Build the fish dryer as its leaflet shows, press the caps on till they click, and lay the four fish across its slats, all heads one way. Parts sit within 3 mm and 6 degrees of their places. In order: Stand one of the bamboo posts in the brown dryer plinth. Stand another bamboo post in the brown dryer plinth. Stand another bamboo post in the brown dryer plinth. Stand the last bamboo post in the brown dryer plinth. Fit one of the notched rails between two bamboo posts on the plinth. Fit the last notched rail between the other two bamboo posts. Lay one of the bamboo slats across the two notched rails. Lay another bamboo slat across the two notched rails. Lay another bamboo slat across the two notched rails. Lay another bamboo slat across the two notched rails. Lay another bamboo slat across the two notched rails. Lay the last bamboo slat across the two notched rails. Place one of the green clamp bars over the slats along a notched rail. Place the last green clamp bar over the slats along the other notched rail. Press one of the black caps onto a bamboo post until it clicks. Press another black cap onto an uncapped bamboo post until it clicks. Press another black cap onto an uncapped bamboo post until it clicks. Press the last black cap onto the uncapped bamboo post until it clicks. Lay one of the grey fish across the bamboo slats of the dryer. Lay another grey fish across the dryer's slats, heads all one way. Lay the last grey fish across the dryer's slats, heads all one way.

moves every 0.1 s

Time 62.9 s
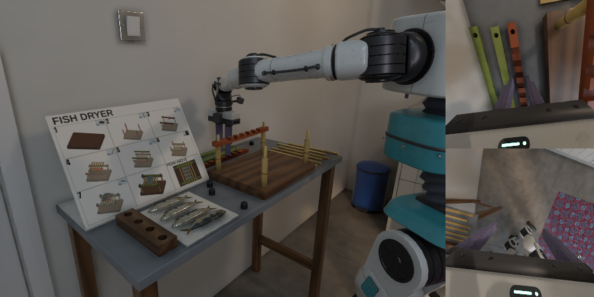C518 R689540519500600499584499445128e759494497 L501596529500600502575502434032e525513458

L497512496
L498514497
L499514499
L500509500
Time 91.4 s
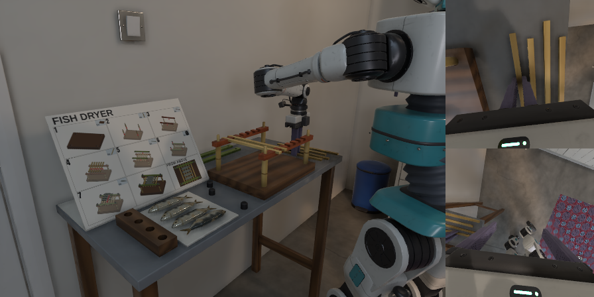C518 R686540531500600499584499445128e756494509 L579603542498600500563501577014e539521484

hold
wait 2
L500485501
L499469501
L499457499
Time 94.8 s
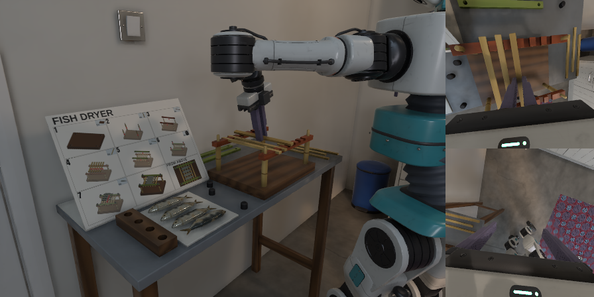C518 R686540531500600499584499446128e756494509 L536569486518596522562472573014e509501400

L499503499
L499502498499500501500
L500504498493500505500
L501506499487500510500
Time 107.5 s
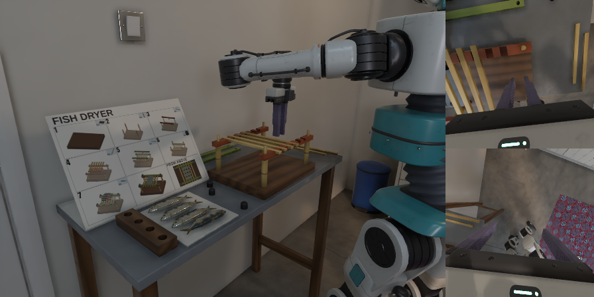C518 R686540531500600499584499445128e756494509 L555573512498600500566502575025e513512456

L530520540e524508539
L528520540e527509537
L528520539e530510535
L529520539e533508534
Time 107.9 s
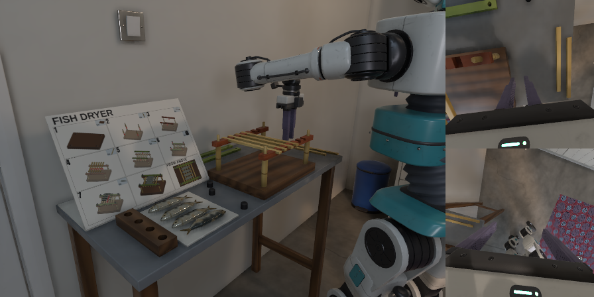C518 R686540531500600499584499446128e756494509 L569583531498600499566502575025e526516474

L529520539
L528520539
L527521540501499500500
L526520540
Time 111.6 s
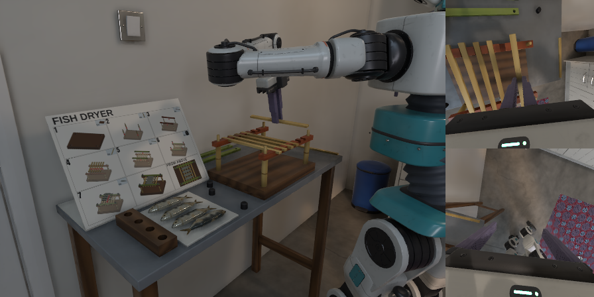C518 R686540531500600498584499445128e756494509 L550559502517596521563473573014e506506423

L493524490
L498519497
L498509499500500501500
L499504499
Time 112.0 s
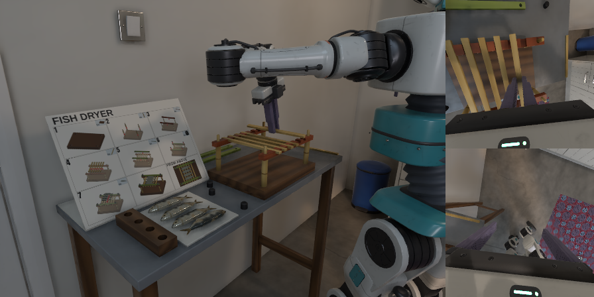C518 R686540531500600499584499445128e756494509 L548566499518596521563472573014e506506418

L500503500
L500502500
hold
hold
hold
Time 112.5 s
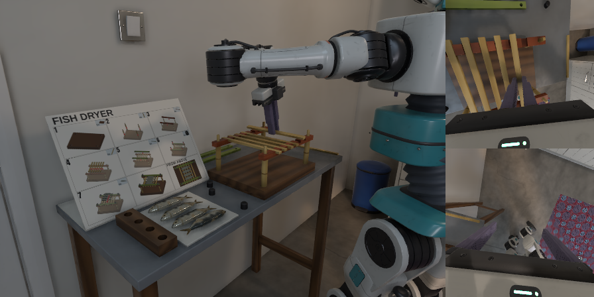C518 R686540531500600499584499446128e756494509 L548567499518596522563472573014e506506418

L498503500
L496505500
L497506500
L498505499
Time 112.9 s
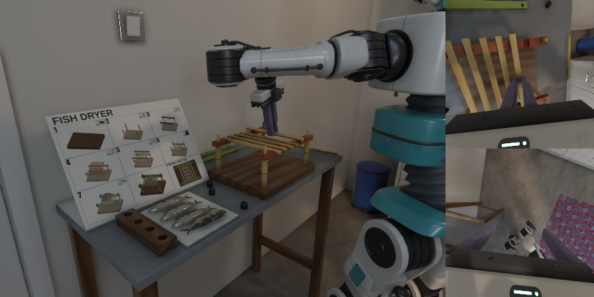C518 R686540531500600499584499446128e756494509 L547569499518596521563472572014e506506418

L499502498
L499501498
L499502499494500505500
L499503500488500511500e500505540
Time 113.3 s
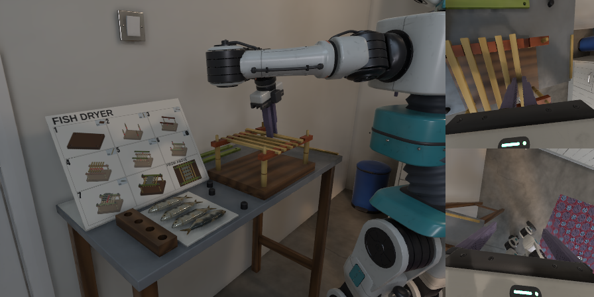C518 R686539531500600499584499446128e756494509 L546570498515597518564476573014e506507420

L500504503486500514500
L500504503487500513500
L500503501492500508500
L500501500
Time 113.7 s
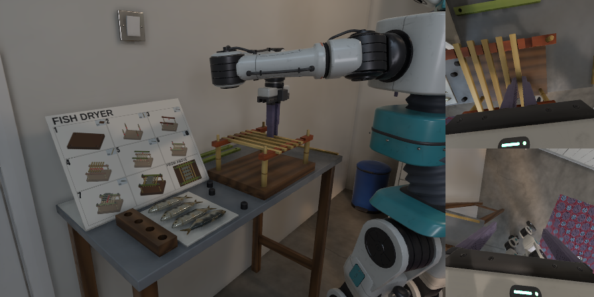C518 R686540531500600499584499445128e756494509 L546571499498600500566501575014e507509438

hold
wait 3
L500501500
L500502500
hold
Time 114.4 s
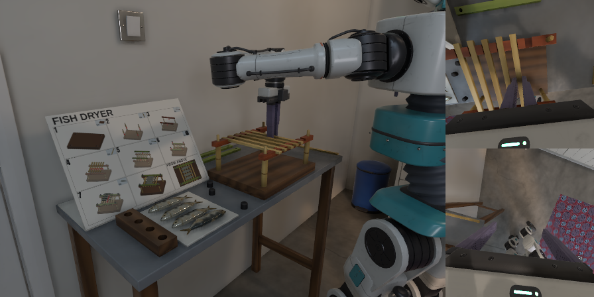C518 R686540531500600499584499445128e756494509 L547571499498600500566501575014e507509438

hold
L500502500500500500514
L500502500500500500511
hold
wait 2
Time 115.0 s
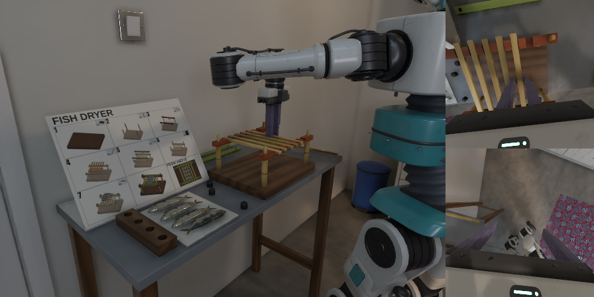C518 R686540531500600499584499445128e756494509 L547571499499600500566501575025e507510438

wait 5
L500499500
hold
hold
hold
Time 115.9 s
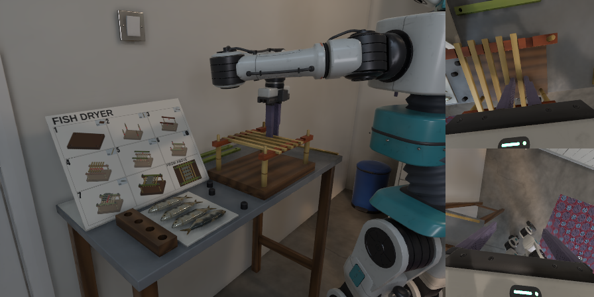C518 R686540531500600499584499445128e756494509 L547571499498600500566501575025e507510438

L502488502
L506480507
L518491520
L529509532
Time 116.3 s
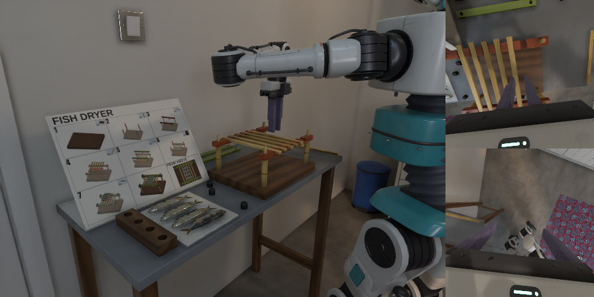C518 R686539531500600499584499446128e756494509 L550566503499600500566501575025e509509444

L534519536500499500500
L534521534500499500500
L533521533
L532520534
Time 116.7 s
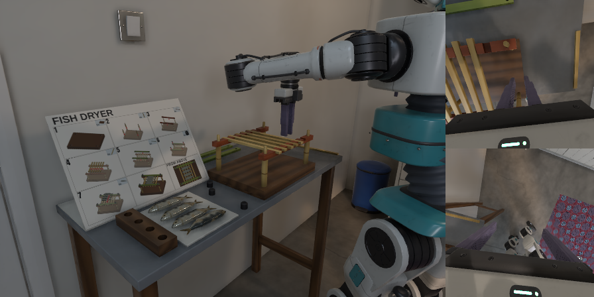C518 R686540531500600499584499446128e756494509 L565575518498600499565502576025e518515464

L533519535501499500500
L534519535
L534519536
L535519537e537504531
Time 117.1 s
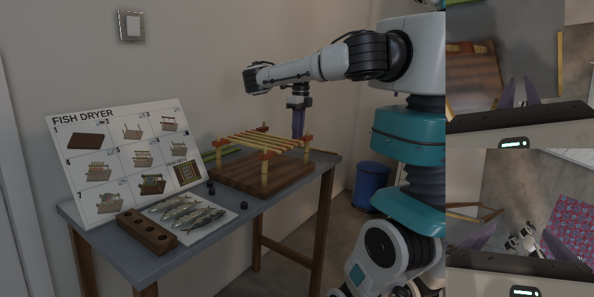C518 R686540531500600499584499446128e756494509 L579583534498600499564502577025e532519479

L535520536501499500500
L533520536
L531521536
L530521537
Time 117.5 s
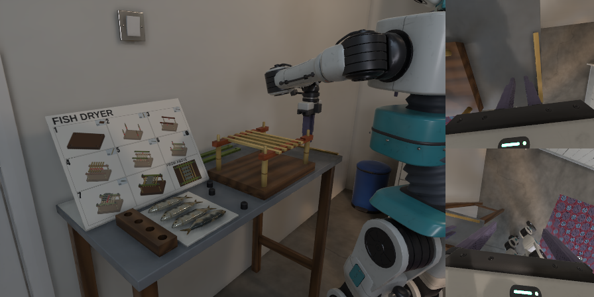C518 R686540531500600499584499445128e756494509 L594592550498600498564502577025e552522492

L525518530
L518514521
L508507511
L502502504
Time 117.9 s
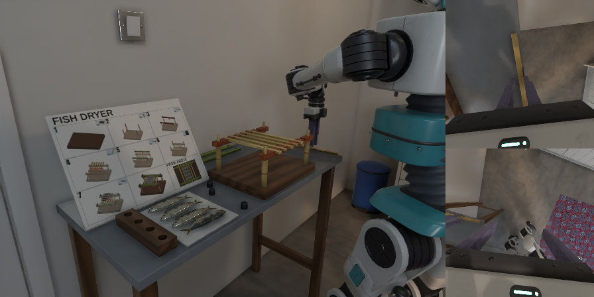C518 R686540531500600499584499446128e756494509 L602598559498600499564502577025e567523497

hold
hold
L499508502501499500500
L499515504
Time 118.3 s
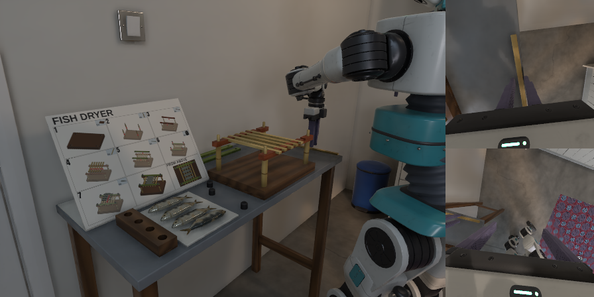C518 R686540531500600499584499446128e756494509 L602599560498600500563501578025e567523497

L500511503
L500503501
hold
L499500500500500500475
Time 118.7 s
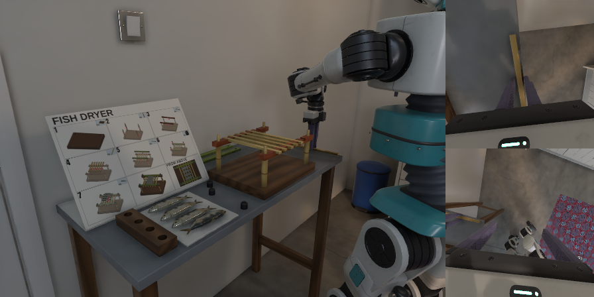C518 R686540531500600499584499445128e756494509 L602602560498600500563501578025e569525497

hold
hold
hold
hold
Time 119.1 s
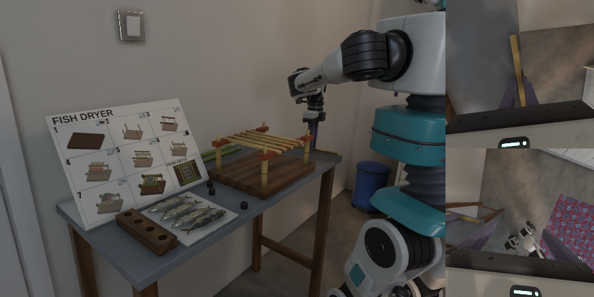C518 R686540531500600499584499445128e756494509 L602602560498600500563501578014e569525497

hold
hold
hold
L498488497
L494476492501500500500
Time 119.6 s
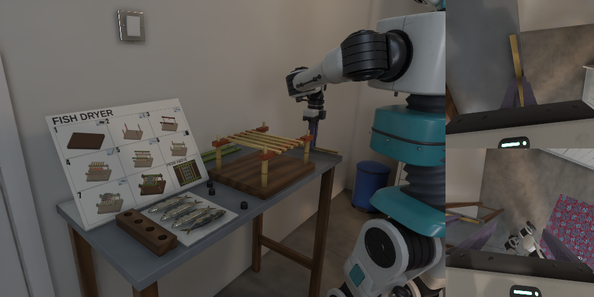C518 R686540531500600499584499445128e756494509 L601598560498600501563501578014e567524496

L484471483502500498500e456491490
L474471473503500496500e442492482
L469472466503501496500e439494473
L468472464503501496500e445493470
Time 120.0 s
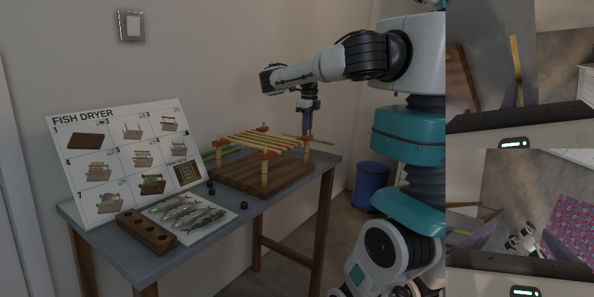C518 R686540531500600499584499446128e756494509 L590586547503600507564493577014e544521488

L469472464502500496500
L470471465502500496500
L470471465502501497500
L470470465502501497500
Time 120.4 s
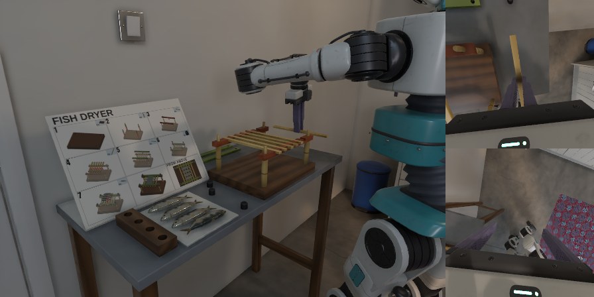C518 R686540531500600498584500446128e756494509 L577573532508599513564485576014e524517472

L469470466503501496500
L467471466503501496500
L465475464503501496500
L464479463503500496500
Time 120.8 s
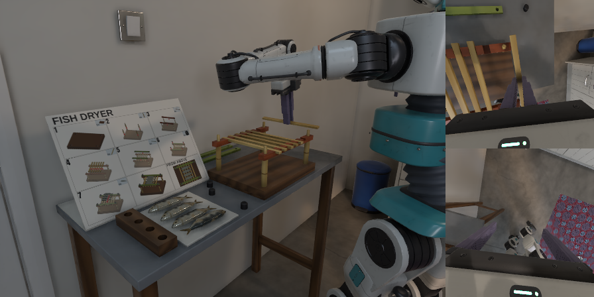C518 R686540531500600498584499445128e756494509 L563562516514597519563477574014e511512450

L466488464503500496500
L471498468503501497500
L481512480501501498500
L491521492
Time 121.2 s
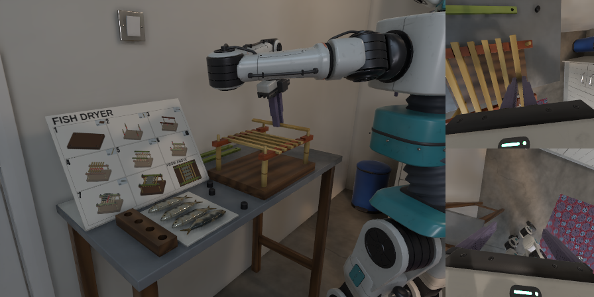C518 R686539531500600499584500445128e756494509 L552563505518596522563472573014e506509427

L497517499
L499508502
L500503501
L500502501
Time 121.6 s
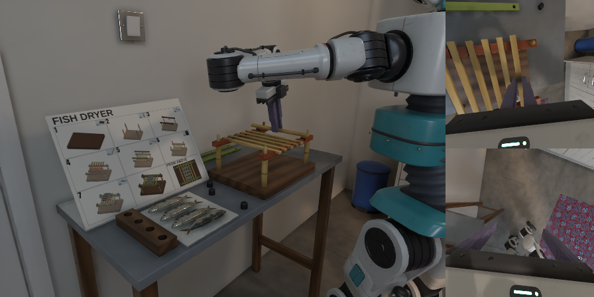C518 R686540531500600499584499445128e756494509 L552567505518596522563472573014e506510426

hold
hold
hold
L501503500
L502505501
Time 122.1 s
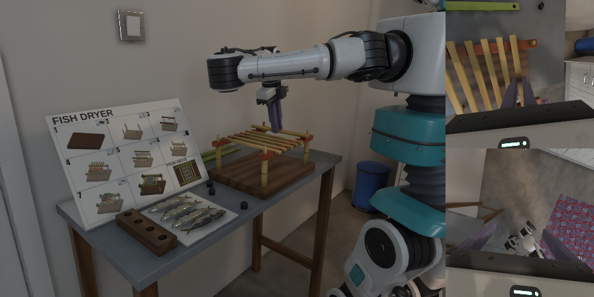C518 R686540531500600499584499446128e756494509 L552568505518596522563472573014e506510427

L502505501e499497499
L500504500
L499502499501500500500
L499501499500500501500
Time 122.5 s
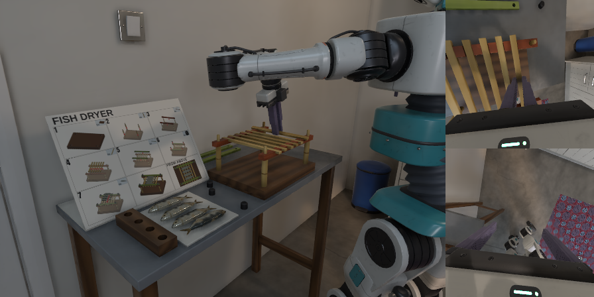C518 R686540531500600499584499446128e756494509 L552569505517596522563472572014e506509426

L499502499494500505500
L500503501488500510500
L500504502486500514500
L500505502487500514500
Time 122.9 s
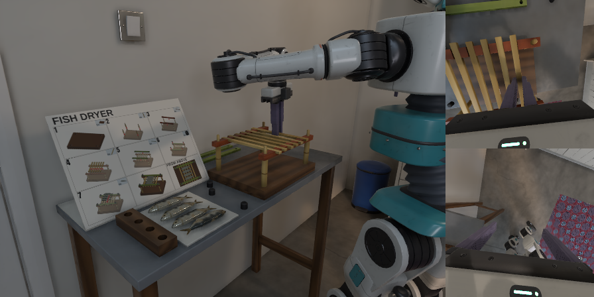C518 R686540531500600499584499445128e756494509 L552570506502600505566494575014e508512440

L500503501492500508500
hold
hold
hold
